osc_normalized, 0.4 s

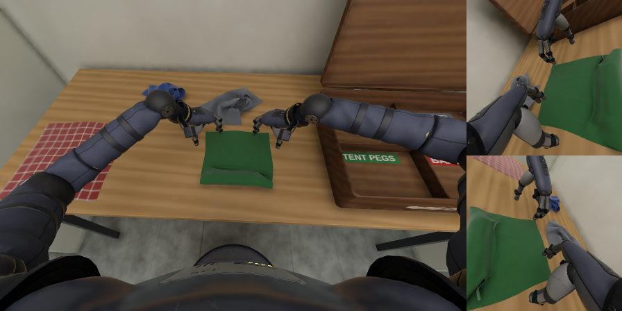R 524 -118 89, 0 0 -100, 68 74 0, 80, tips 15 0 125, 23 94 127, 6 96 125, -10 40 67, -22 39 60. L 532 91 89, 0 0 -100, -61 79 0, 79, tips 15 -2 125, 24 -95 126, 6 -96 125, -10 -40 67, -21 -39 60. Base. Head 0 58. Camera 118 0 621, 53 0 -85, 0 -100 0

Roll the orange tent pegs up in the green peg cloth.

[0.219, 0.006, -0.065, -0.004, 0.006, 0.340, 0.04, 0.001, 0.093, 0.001, -0.001, -0.076, 0.002, 0.000, -0.098, 0.000, 0.000, 0.000, 0.000, 0.000, 0.000, 0.000, 0.217, -0.011, -0.064, -0.007, -0.010, -0.343, 0.09, 0.000, -0.087, 0.000, -0.001, 0.096, 0.001, 0.000, 0.099, 0.000, 0.000, 0.000, 0.000, 0.000, 0.000, 0.000, 0.000, 0.000, 0.000, 0.000, 0.000]
